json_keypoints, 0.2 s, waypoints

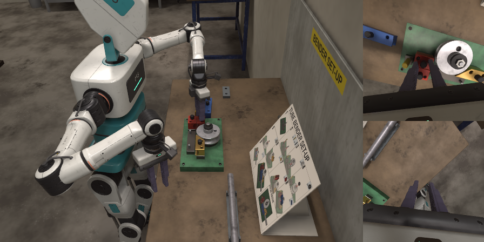R 331 -390 210, 0 0 -100, -71 -70 0, 30. L 375 139 109, 0 0 -100, 53 -85 0, 30. Base. Camera 602 -1099 1038, -20 77 -60, 98 21 -6
{"right": {"points": [330.1, -390.5, 330.1, 348.5, -372.6, 210.2, 312.5, -408.0, 210.0]}, "left": {"points": [374.8, 138.8, 229.3, 388.4, 117.9, 109.2, 361.6, 160.5, 109.3]}, "base": [0.0, 0.0, 0.000]}

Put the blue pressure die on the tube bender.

{"right": {"points": [330.1, -390.2, 330.4, 348.3, -372.6, 210.4, 312.4, -408.1, 210.4]}, "left": {"points": [376.3, 148.8, 256.3, 392.6, 122.2, 136.2, 359.4, 175.1, 136.3]}}
